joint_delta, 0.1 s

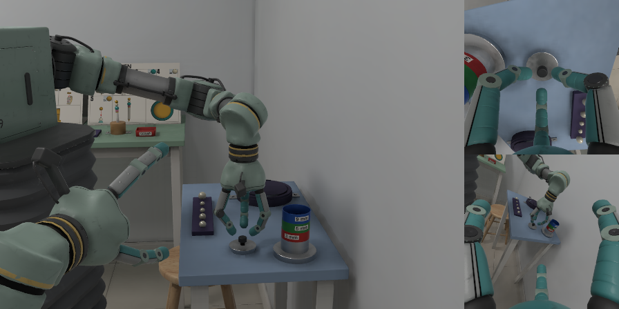R joints 48 64 -53 98 -43 73 162, 450 -193 1042, -1 100 -7, 100 1 -1, 142, tips 0 -82 147, 71 41 147, -71 41 147. L joints 70 36 -76 100 -144 116 -116, 500 180 851, 0 0 -100, -74 -67 0, 32, tips 0 24 145, 21 -12 145, -20 -12 145. Torso joints 355. Base. Camera 757 -748 1279, -28 92 -27, 96 29 0

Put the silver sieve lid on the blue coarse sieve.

L500500500500500500500506t500503502i503499501m497499501 B500500500
